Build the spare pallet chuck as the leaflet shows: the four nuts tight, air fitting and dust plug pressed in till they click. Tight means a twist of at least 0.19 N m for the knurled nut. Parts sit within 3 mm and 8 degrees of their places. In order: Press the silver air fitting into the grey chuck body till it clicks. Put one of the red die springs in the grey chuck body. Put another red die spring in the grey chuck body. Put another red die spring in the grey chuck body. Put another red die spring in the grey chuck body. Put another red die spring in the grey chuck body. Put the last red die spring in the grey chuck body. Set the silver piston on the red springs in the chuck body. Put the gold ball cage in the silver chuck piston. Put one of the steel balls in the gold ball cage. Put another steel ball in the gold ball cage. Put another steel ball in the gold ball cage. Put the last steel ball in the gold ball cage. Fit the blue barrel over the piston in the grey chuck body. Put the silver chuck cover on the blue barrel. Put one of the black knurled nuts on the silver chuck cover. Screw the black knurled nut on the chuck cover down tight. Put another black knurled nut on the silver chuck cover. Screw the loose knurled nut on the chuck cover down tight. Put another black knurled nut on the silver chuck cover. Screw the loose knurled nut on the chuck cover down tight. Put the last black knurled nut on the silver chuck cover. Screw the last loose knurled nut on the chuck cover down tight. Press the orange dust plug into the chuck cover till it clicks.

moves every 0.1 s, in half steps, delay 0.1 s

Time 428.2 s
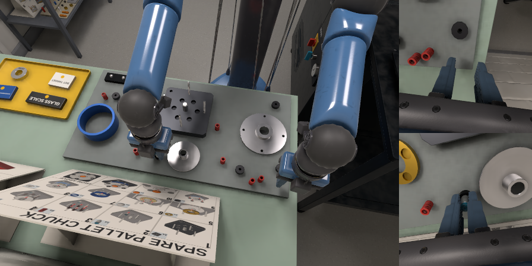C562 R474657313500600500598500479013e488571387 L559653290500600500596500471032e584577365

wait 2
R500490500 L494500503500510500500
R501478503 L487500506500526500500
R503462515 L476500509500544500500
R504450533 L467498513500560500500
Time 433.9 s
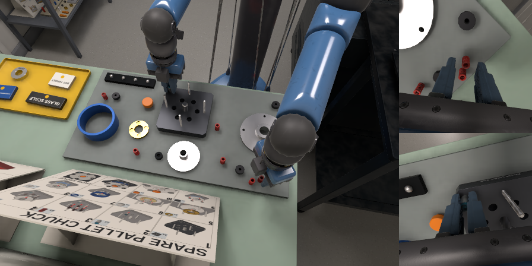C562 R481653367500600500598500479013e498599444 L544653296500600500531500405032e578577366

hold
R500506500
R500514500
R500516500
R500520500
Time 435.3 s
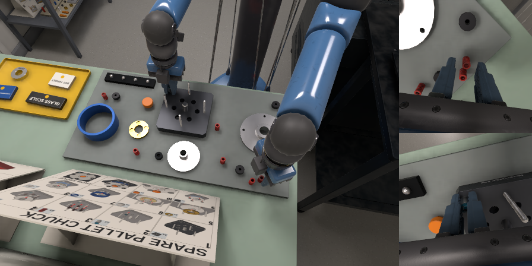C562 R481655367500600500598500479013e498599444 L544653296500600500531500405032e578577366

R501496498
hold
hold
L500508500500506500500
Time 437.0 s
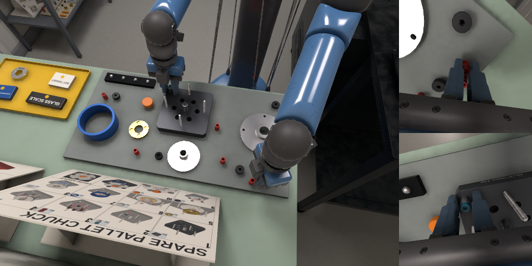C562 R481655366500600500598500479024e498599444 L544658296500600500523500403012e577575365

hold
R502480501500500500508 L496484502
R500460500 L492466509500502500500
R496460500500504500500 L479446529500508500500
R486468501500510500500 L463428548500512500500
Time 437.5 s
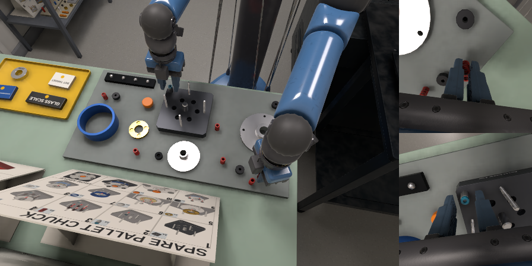C562 R481649366500600500598500479032e498599444 L543653297500600500521500402012e577577367

R459482499500530500500 L448426567501516498500
R428496497500552500500 L437436577501518498500
R399506495500570500500 L432456581501518498500
R379510493500584500500 L434476582503520499500
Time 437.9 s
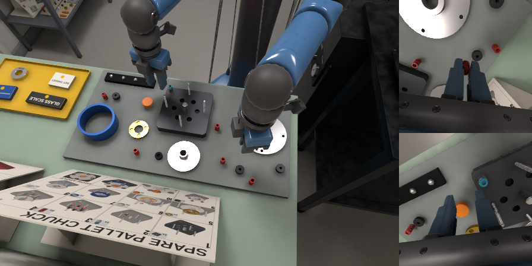C562 R469646366500600500587500451032e497598441 L530637312500600499509499400012e576584378

R372514493500590500500 L434490582502520501500
R375518493502588501500 L434496582502520501500
R390520494501580503500 L434500582502520501500
R405518496499568502500 L435500580500518500500
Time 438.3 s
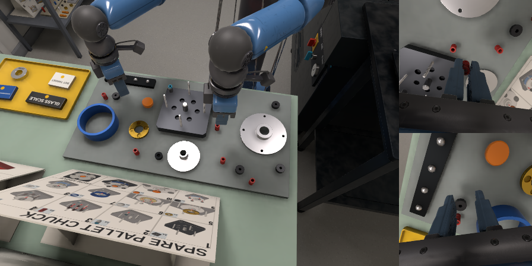C562 R441650364501600500537500407032e487596431 L516635331500600500493500400012e572587387

R432512498499548502500 L443500571500516500500
R460506498499530502500 L452500563502516501500
R484502500 L468504544502510501500
L481516526500506500500
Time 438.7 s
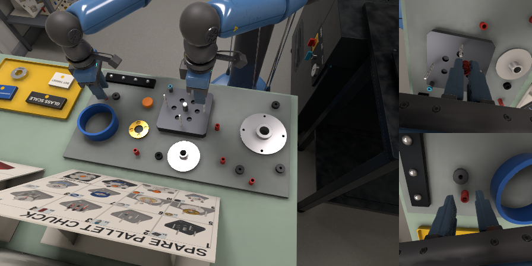C562 R428653364501600500505500400032e479593426 L503635346500600500481500402012e567587393

R501498498502500501500 L491544511
L498568503
R500500500 L501564498
L501544498
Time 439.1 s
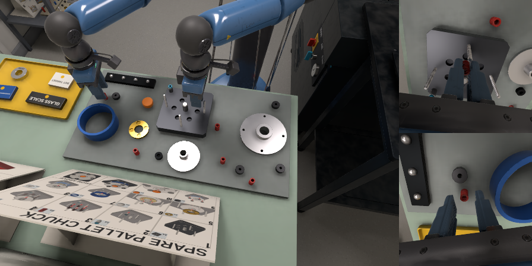C562 R428653364500600500505500400032e478592425 L502647348501600500479500402012e567587394

L500522500
hold
hold
hold
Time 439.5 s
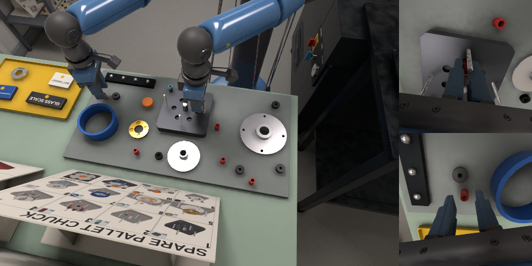C562 R428653364500600500505500400032e478592425 L502651348500600500479500402012e567587394

L500502500
L499504497
L499506497
L500508500
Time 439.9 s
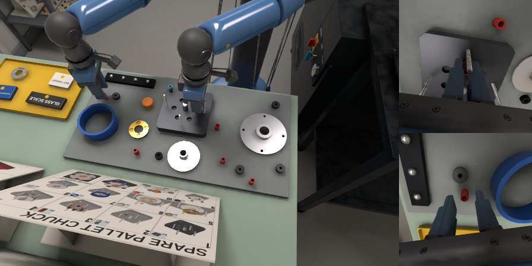C562 R428653364500600500505500400032e478592425 L502652348500600500479500402012e567587394

L500506500
hold
hold
R500510500 L502506501
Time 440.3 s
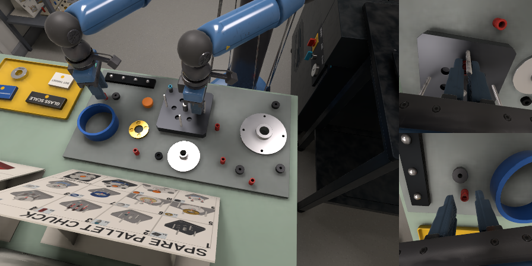C562 R428653364500600500505500400032e478592425 L502653347500600500479500402012e566587394

R499520502 L502514501
R501522503 L500510500
R501520503
R499512502
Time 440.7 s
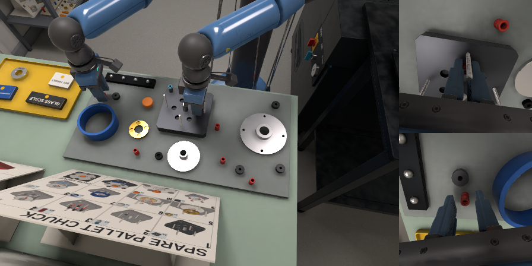C562 R428657364500600500505500400032e478592425 L502655347500600500479500402012e566587394

R499504502
hold
R500500500499500502468 L500500500500500500510
R500498500 L500500500500500500508
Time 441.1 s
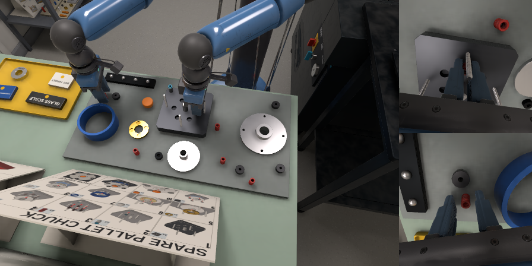C562 R428658364500600500505500400032e478592425 L502655347500600500479500402012e566587394

hold
hold
hold
hold
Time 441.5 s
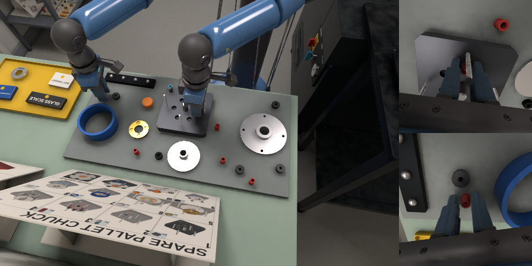C562 R428658364500600500505500400015e479593426 L502655347500600500479500402020e566587394

hold
hold
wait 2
R500490500 L501476503500500500512
R503476499 L501450503
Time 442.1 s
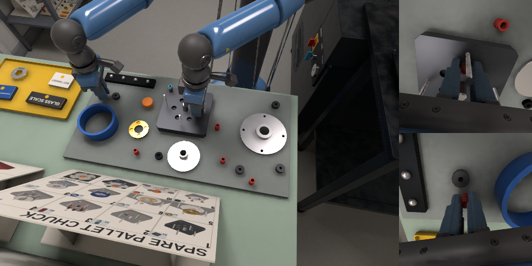C562 R428658364500600500505500400012e479593426 L502654348500600500479500402020e566587394

R515462497500502500500 L500432500
R535450492501506498500 L502426497
R564442486501508498500 L509446484
R588442479500512500500 L516474468500498500500
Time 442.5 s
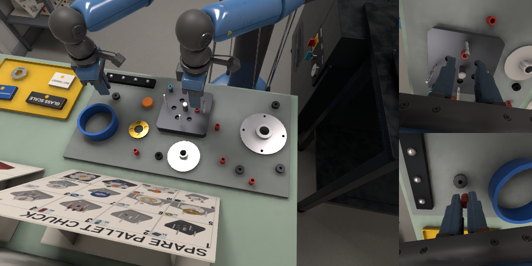C562 R433648363500600500502500400012e480593426 L502639347500600499479499402032e567587394

R601444477500514500500 L529492438500496500500
R605446475501514498500 L539500412500494500500
R607456474501514498500 L545518399500494500500
R606468473501514498500 L546536397500494500500
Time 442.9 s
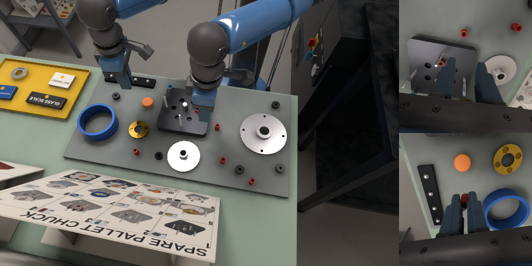C562 R455636358499600500492500400012e488595428 L509638332500600500483500402032e567585388

R605482475499514497500 L543552405500494500500
R598494478499512497500 L537560420500494500500
R579506483501510498500 L527546446
R558518487500508500500 L515528467497498501500
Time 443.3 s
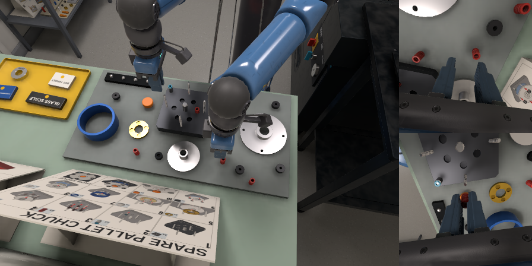C562 R477633353500600500483500402012e494596428 L518650312500600501487501401032e567578375

R535540492 L506512485
R514558496498502499500 L501502498
R503564499
R502558501
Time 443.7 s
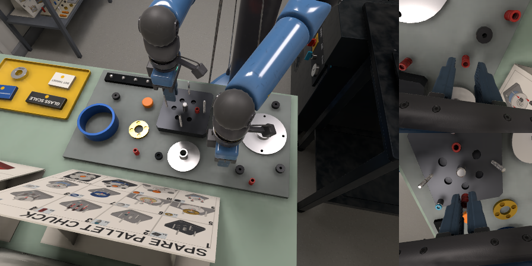C562 R484643351500600500479500402012e496596429 L519652309500600500488500401032e566575371

R500542500 L500500500
R500524500
R500510500
hold
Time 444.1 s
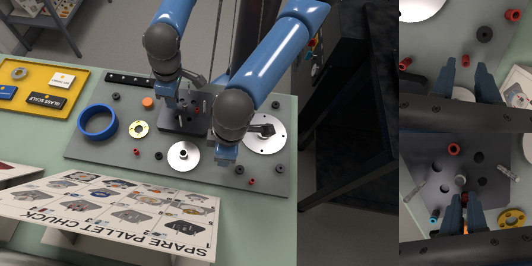C562 R484651351500600500479500402012e497596430 L519652309500600500488500401032e566575371

hold
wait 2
R500502500
R500504500
R500508500
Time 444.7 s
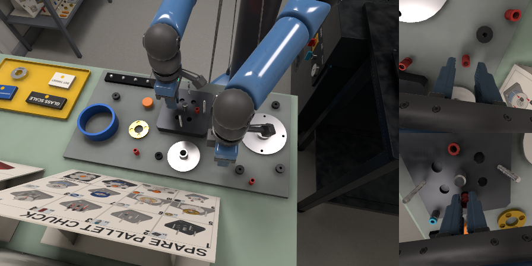C562 R484651351500600500479500402012e497596430 L519652309500600500488500401032e566575371

R502508501
R502504501
hold
hold
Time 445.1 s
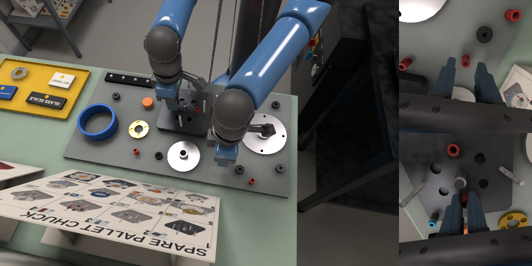C562 R484653351500600500479500402012e497596430 L519652309500600500488500401032e566575371

R500508500 L500510500500494500500
R500514500 L500520500501488498500
L500524500501488498500
R500502500 L501520498500492500500
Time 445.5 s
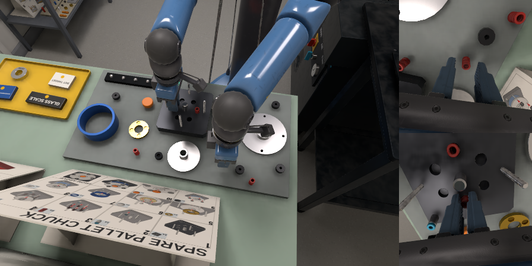C562 R484655351500600500479500402012e497596430 L519655309500600500492500400032e565574370

R499500502 L502512501499496502500
L500502500499498502500
L500500500
R500500500500500500510 L500500500500500500468
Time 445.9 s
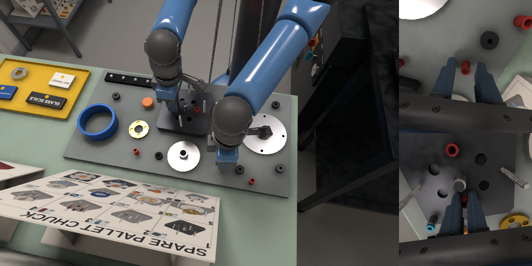C562 R484655351500600500479500402012e497596430 L519658309500600500496500400032e565573369

R500500500500500500508
hold
hold
hold
